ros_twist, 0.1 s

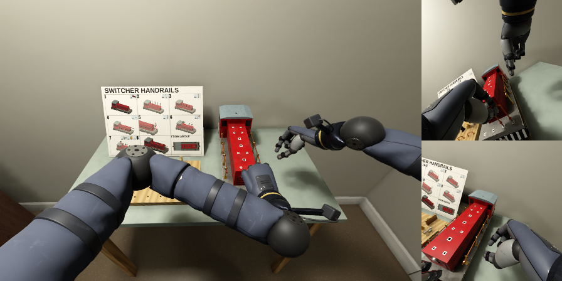R 535 -231 977, 4 42 -90, 100 0 5, 4, tips 15 32 125, 16 60 125, 6 43 74, -10 40 66, -21 39 59. L 451 -146 945, 52 -3 -85, -85 -9 -52, 0, tips 15 -40 124, 16 -54 126, 6 -44 66, -10 -42 59, -21 -41 53. Base. Camera 135 -2 1376, 76 -2 -65, -2 -100 0

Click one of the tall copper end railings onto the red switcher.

right_twist: {linear: {x: 0.000, y: 0.000, z: 0.000}, angular: {x: 0.00, y: 0.00, z: 0.00}}
right_gripper: {position: 0.004}
right_thumb: {thumb_x: 0.000, thumb_y: 0.000, thumb_z: 0.000}
right_index: {index_x: 0.000, index_y: 0.000, index_z: 0.000}
right_middle: {middle_x: 0.000, middle_y: 0.000, middle_z: 0.000}
right_ring: {ring_x: 0.000, ring_y: 0.000, ring_z: 0.000}
right_little: {little_x: 0.000, little_y: 0.000, little_z: 0.000}
left_twist: {linear: {x: 0.000, y: -0.002, z: -0.005}, angular: {x: 0.00, y: 0.00, z: 0.00}}
left_gripper: {position: 0.000}
left_thumb: {thumb_x: 0.000, thumb_y: 0.000, thumb_z: 0.000}
left_index: {index_x: 0.000, index_y: 0.000, index_z: 0.000}
left_middle: {middle_x: 0.000, middle_y: 0.000, middle_z: 0.000}
left_ring: {ring_x: 0.000, ring_y: 0.000, ring_z: 0.000}
left_little: {little_x: 0.000, little_y: 0.000, little_z: 0.000}
cmd_vel: {linear: {x: 0.000, y: 0.000}, angular: {z: 0.00}}
